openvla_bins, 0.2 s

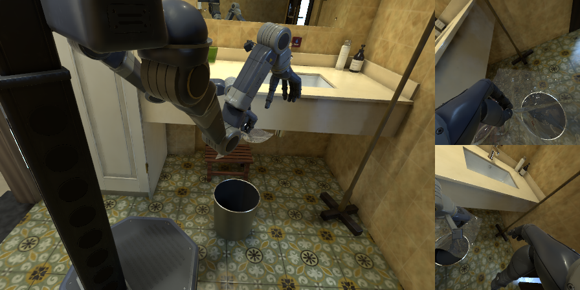R 205 -150 808, -6 84 54, 72 -34 61, 96, tips 15 -12 123, 21 106 124, 4 106 125, -13 107 122, -28 104 102. L 128 -54 1094, -18 86 48, -89 6 -44, 0, tips 10 -39 124, 17 -51 126, 4 -53 125, -13 -47 121, -28 -49 109. Camera 1174, 6 -84 -54

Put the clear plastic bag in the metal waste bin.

128 128 128 128 128 128 255 128 128 128 128 128 128 128 128 128 128 128 128 128 128 128 125 158 147 126 131 133 0 128 128 128 128 128 128 128 128 128 128 128 128 128 128 128
